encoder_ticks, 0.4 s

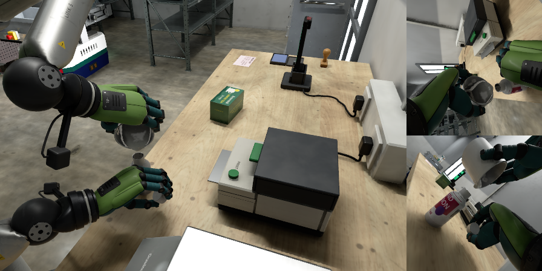R joints 40 17 -60 94 26 -21 4, 574 134 53, 51 47 -72, 30 69 66, 22, tips 16 28 124, 22 65 125, 4 65 125, -12 60 121, -27 62 109. L joints 115 19 -121 103 80 -107 92, 500 189 172, -32 54 -78, -87 -50 0, 70, tips 15 -8 125, 21 -92 126, 4 -92 126, -12 -91 122, -27 -93 108. Camera 804 -209 502, -28 75 -59, 94 34 -1
2501,2243,1365,3114,2349,1810,2088,22,16,28,124,22,65,125,4,65,125,-12,60,121,-27,62,109,3352,2263,668,3221,2960,832,3097,70,15,-8,125,21,-92,126,4,-92,126,-12,-91,122,-27,-93,108

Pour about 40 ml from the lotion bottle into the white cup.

2501,2243,1365,3114,2349,1810,2088,7,19,56,113,20,44,117,5,57,122,-13,60,121,-27,62,109,3352,2263,668,3221,2961,832,3096,55,17,-48,117,20,-63,124,4,-83,126,-12,-89,122,-27,-93,108
